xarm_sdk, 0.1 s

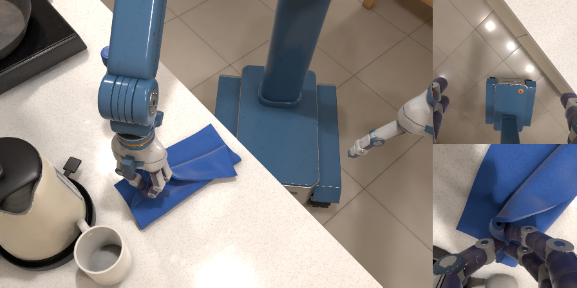R 652 -337 48, 12 0 -99, 21 98 2, 0, tips 0 -8 145, 12 7 145, -12 5 147. L 619 87 188, 0 0 -100, 1 -100 0, 126, tips 0 75 145, 12 -74 147, -12 -74 147. Camera 967 -190 765, -50 -3 -86, -9 100 2
right.set_servo_cartesian([651.9, -337.4, 47.7, 178.7, 7.0, 168.0])
right.set_gripper_position(0)
right.move_thumb(0.0, -8.4, 145.1)
right.move_index(11.5, 7.0, 145.1)
right.move_middle(-11.5, 4.7, 147.5)
left.set_servo_cartesian([619.4, 86.9, 188.2, -179.8, 0.0, 0.7])
left.set_gripper_position(850)
left.move_thumb(0.0, 75.1, 145.4)
left.move_index(11.5, -74.1, 146.5)
left.move_middle(-11.5, -74.1, 146.5)

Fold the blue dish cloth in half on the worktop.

right.set_servo_cartesian([649.5, -341.8, 34.7, 178.9, 7.0, 168.7])
right.move_thumb(0.0, 21.3, 125.9)
right.move_index(11.5, -13.2, 134.7)
right.move_middle(-11.5, -22.0, 132.1)
left.set_servo_cartesian([619.2, 86.8, 188.3, -179.8, 0.0, 0.7])
